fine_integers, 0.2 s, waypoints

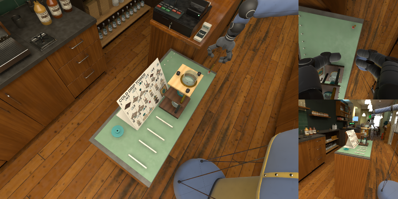R 576 -591 1111, 1 1 -100, -99 -11 -1, 40, tips 0 -31 159, 15 32 160, -15 32 160. Base. Camera 583 354 1910, 21 -43 -88, -83 -56 8
57575,-59122,111091,-23330,20899,-37,3998,0,-3078,15853,1517,3162,16021,-1517,3179,16020,0,0,0

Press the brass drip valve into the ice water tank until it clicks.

56678,-63407,108609,-22742,21658,13,3145,0,-2578,15853,1517,2662,16021,-1517,2680,16020,2,2,0
